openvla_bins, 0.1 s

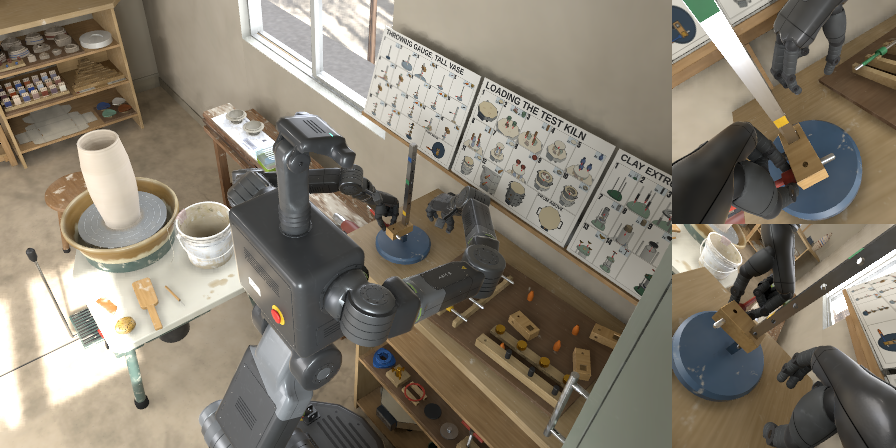R 320 -3 1791, 12 58 81, -59 -61 53, 50, tips 15 14 124, 24 79 126, 6 79 126, -10 40 66, -21 39 59. L 162 4 1828, 12 84 52, -84 37 -40, 5, tips 15 -32 124, 16 -59 125, 7 -45 63, -10 -43 56, -22 -42 51. Base. Camera 1315, 0 -74 -67

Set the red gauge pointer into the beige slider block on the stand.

128 128 128 128 128 128 133 128 128 128 128 128 128 128 128 128 128 128 128 128 128 128 128 128 128 129 127 129 0 127 133 129 127 124 129 128 128 128 128 128 128 128 128 128 128 128 128
